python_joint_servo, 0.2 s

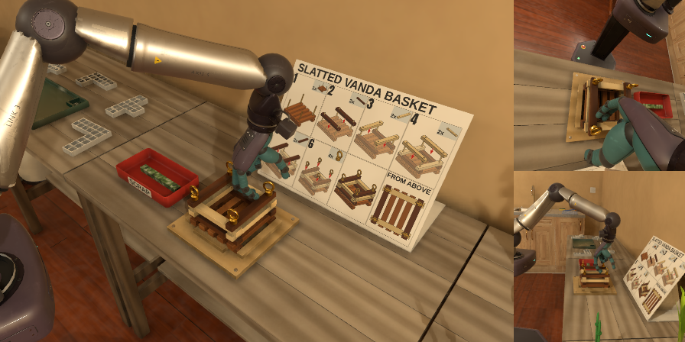R joints -15 45 -40 72 29 83 173, 595 -79 120, 44 -12 -89, -84 29 -45, 61, tips 15 8 125, 23 83 126, 6 86 126, -10 40 66, -21 39 59. Torso joints 580. Base. Camera 189 -617 672, 46 65 -61, 81 -58 -1
arm.servo_j([-0.267, 0.791, -0.703, 1.254, 0.509, 1.448, 3.024])
arm.gripper.move(0.061)
arm.move_thumb(0.015, 0.008, 0.125)
arm.move_index(0.023, 0.083, 0.126)
arm.move_middle(0.006, 0.086, 0.126)
arm.move_ring(-0.010, 0.040, 0.066)
arm.move_little(-0.021, 0.039, 0.059)
torso.move(0.580)
base.move(0.000, 0.000, 0.000)

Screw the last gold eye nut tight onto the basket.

arm.servo_j([-0.293, 0.728, -0.758, 1.252, 0.515, 1.517, 3.010])
arm.gripper.move(0.069)
arm.move_index(0.024, 0.098, 0.124)
arm.move_middle(0.006, 0.086, 0.125)
arm.move_ring(-0.010, 0.041, 0.065)
